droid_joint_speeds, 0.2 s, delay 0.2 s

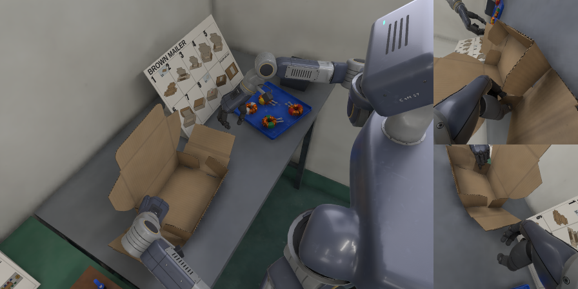R joints 72 68 -84 99 81 -63 -20, 487 -255 87, 0 0 -100, 74 67 0, 25, tips 15 26 124, 24 67 125, 6 67 125, -10 40 66, -21 39 60. L joints 51 39 -61 89 65 -69 -84, 552 167 41, 52 0 -85, -5 100 -2, 0, tips 17 -40 124, 18 -52 125, 6 -45 63, -10 -43 56, -22 -42 51. Torso joints 558. Base. Camera 105 477 922, 35 -56 -75, -88 -47 -6

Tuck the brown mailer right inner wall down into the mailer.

[-0.09, -0.07, 0.15, 0.13, 0.14, 0.06, -0.09, 0.73, 0.000, 0.000, 0.000, 0.000, 0.000, 0.000, 0.000, 0.000, 0.000, 0.000, 0.000, 0.000, 0.000, 0.000, 0.000, 0.00, 0.00, 0.00, 0.00, 0.00, 0.00, 0.00, 1.00, 0.000, 0.000, 0.000, 0.000, 0.000, 0.000, 0.000, 0.000, 0.000, 0.000, 0.000, 0.000, 0.000, 0.000, 0.000, 0.000, 0.000, 0.000, 0.00]
